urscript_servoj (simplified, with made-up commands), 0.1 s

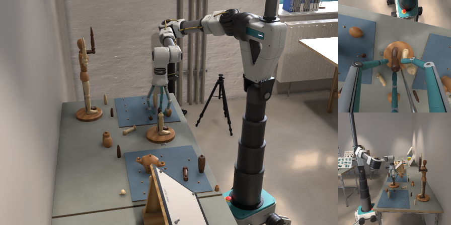R joints 57 66 -75 135 67 -85 18, 425 -244 122, 6 4 -100, 64 76 7, 43, tips 0 -28 199, 24 14 199, -24 14 199. Torso joints 494. Base. Camera 1297 1287 1050, -46 -76 -47, -85 52 0
servoj([0.9953, 1.1504, -1.3094, 2.3505, 1.1774, -1.4844, 0.3064])
rq_move(192)
set_thumb([0.000, -0.028, 0.199])
set_index([0.024, 0.014, 0.199])
set_middle([-0.024, 0.014, 0.199])
set_torso([0.494])
set_base([0.000, 0.000, 0.0000])

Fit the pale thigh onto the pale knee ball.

servoj([1.0307, 1.1693, -1.2774, 2.3755, 1.2364, -1.5177, 0.3051])
set_middle([-0.025, 0.014, 0.199])
set_base([0.000, 0.000, -0.0001])
